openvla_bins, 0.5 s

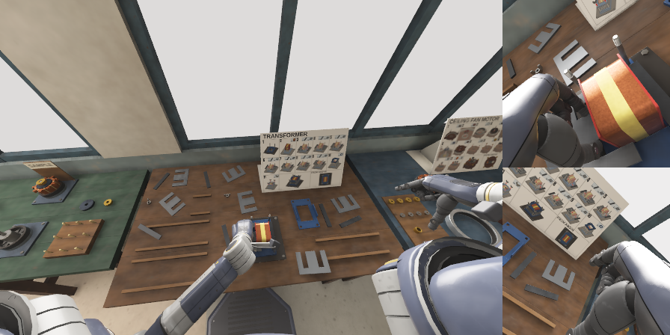R 454 104 465, 0 65 76, -19 -75 64, 72, tips 15 -12 123, 15 105 124, 6 43 74, -10 40 66, -21 39 60. L -6 280 681, 10 64 77, 9 76 -64, 20, tips 14 -23 124, 15 -71 125, 7 -45 63, -10 -43 56, -22 -42 50. Base. Camera 1540, 0 -65 -76

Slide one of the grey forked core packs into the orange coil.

128 128 128 128 128 128 190 128 128 128 128 128 128 128 128 128 128 128 128 128 128 128 135 127 127 128 128 128 12 128 128 128 128 128 128 128 128 128 128 128 128 128 128 128 128 128 128
